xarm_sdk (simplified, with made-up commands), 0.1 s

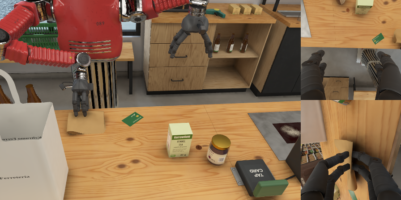R 469 -29 29, 75 0 -66, -66 0 -75, 0, tips 18 -10 144, 18 6 144, -18 7 144, -18 -8 145. L 459 414 307, 0 0 -100, 0 -100 0, 126, tips 18 74 147, 18 -74 147, -18 -74 147, -18 74 147. Camera 1302 134 730, -79 13 -60, 12 99 5
right.set_servo_cartesian([468.7, -28.5, 29.0, -131.3, 0.0, -90.3])
right.set_gripper_position(0)
right.move_thumb(18.1, -9.9, 144.5)
right.move_index(18.4, 6.0, 144.2)
right.move_middle(-18.4, 7.4, 144.1)
right.move_ring(-18.4, -8.2, 145.0)
left.set_servo_cartesian([459.0, 413.6, 307.4, 180.0, 0.1, 0.0])
left.set_gripper_position(850)
left.move_thumb(18.4, 74.0, 146.6)
left.move_index(18.4, -74.1, 146.5)
left.move_middle(-18.4, -74.1, 146.5)
left.move_ring(-18.4, 74.1, 146.5)

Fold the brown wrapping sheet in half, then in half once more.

right.set_servo_cartesian([468.5, -28.4, 23.7, -140.5, -0.1, -90.2])
right.set_gripper_position(111)
right.move_thumb(18.1, -18.5, 146.5)
right.move_index(18.4, 18.0, 146.2)
right.move_middle(-18.4, 17.4, 146.1)
right.move_ring(-18.4, -17.7, 146.0)
left.set_servo_cartesian([459.1, 413.5, 307.4, 180.0, 0.0, 0.0])
